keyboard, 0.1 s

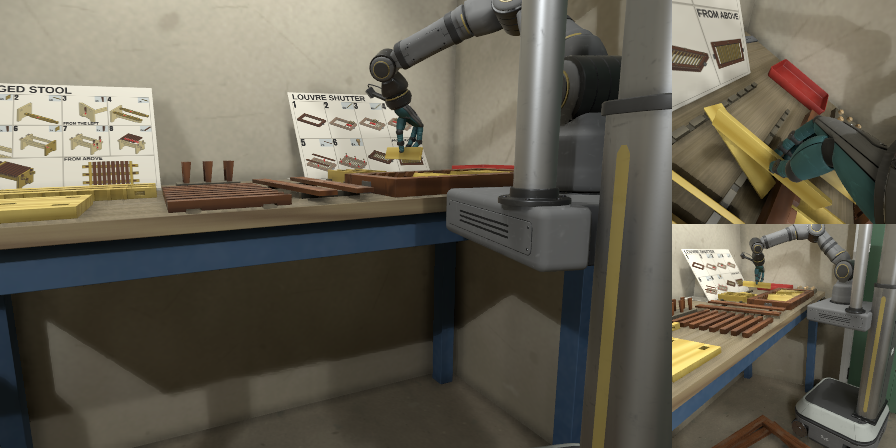R 179 2 1166, -19 98 10, 92 14 36, 2, tips 13 32 105, 18 46 106, 3 46 106. Base. Camera 893, 0 17 99, 100 2 0

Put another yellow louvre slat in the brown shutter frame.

> d12 f1 s12 k1 j2 x2
